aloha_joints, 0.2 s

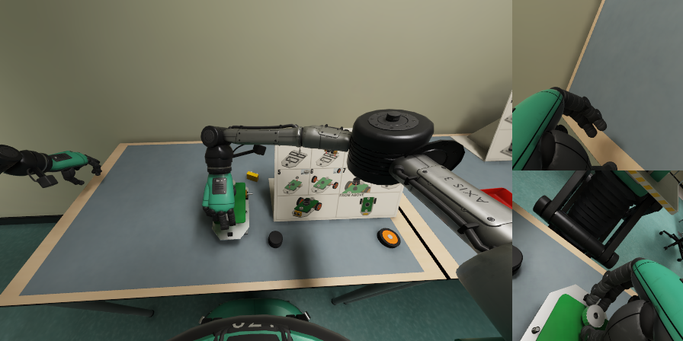R joints 88 4 -101 73 122 -92 -114, 355 64 899, -1 1 -100, -100 -2 1, 22, tips 15 28 124, 24 65 126, 6 66 125, -10 40 66, -21 39 60. L joints 84 74 -103 60 124 -31 -64, 540 593 870, 13 26 -96, -90 44 0, 37, tips 15 -21 124, 23 -72 125, 7 -72 125, -10 -40 66, -22 -39 59. Torso joints 287. Base. Head -2 42. Camera 118 -2 1341, 68 -2 -73, -3 -100 0
[1.460, 1.289, -1.801, 1.056, 2.165, -0.550, -1.110, 0.38, 0.015, -0.021, 0.124, 0.023, -0.072, 0.125, 0.007, -0.072, 0.125, -0.010, -0.040, 0.066, -0.022, -0.039, 0.059, 1.538, 0.066, -1.762, 1.274, 2.125, -1.601, -1.997, 0.23, 0.015, 0.028, 0.124, 0.024, 0.065, 0.126, 0.006, 0.066, 0.125, -0.010, 0.040, 0.066, -0.021, 0.039, 0.060, 0.287, 0.000, 0.000, 0.000, -0.030, 0.742]

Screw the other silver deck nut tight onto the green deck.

[1.459, 1.288, -1.800, 1.054, 2.167, -0.550, -1.111, 0.38, 0.015, -0.020, 0.124, 0.023, -0.073, 0.126, 0.006, -0.073, 0.125, -0.010, -0.040, 0.066, -0.022, -0.039, 0.060, 1.537, 0.084, -1.759, 1.294, 2.122, -1.574, -1.958, 0.20, 0.015, 0.029, 0.124, 0.024, 0.064, 0.126, 0.005, 0.066, 0.125, -0.010, 0.041, 0.065, -0.021, 0.039, 0.060, 0.287, 0.000, 0.000, 0.000, -0.030, 0.742]
